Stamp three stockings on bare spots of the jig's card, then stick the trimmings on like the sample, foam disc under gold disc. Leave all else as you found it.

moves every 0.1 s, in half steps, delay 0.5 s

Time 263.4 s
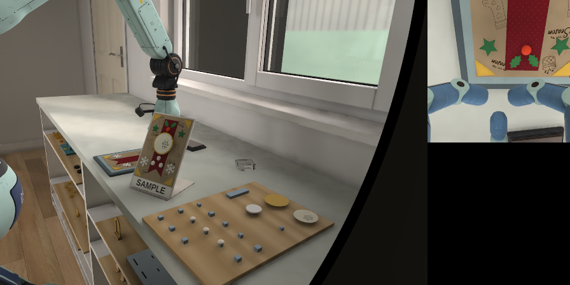C518 R467580488500600500491500600024t500479633i517510633m483510632e427451445

R592502457
R585500452
R581500440
R572500430
R559502419
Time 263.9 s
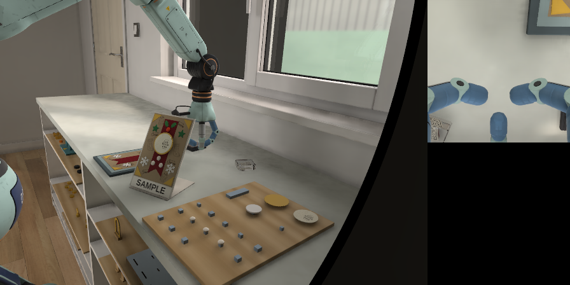C518 R494580480500600500491500600026t500479633i518511633m482510632e439460441

R539502414500498500500
R522502408
R507500403
R492502399
R479502399
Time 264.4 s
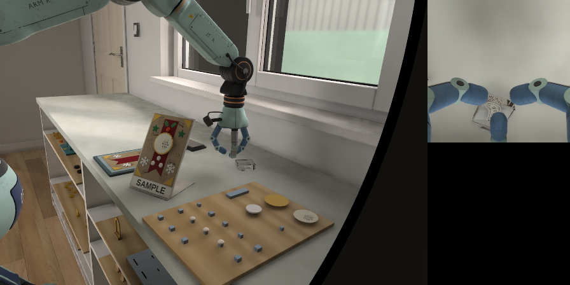C518 R516580464500600500491500600026t500479633i518511633m482510632e450469433

R468502406
R458502410
R448500413
R446498415498498499500
R443498416
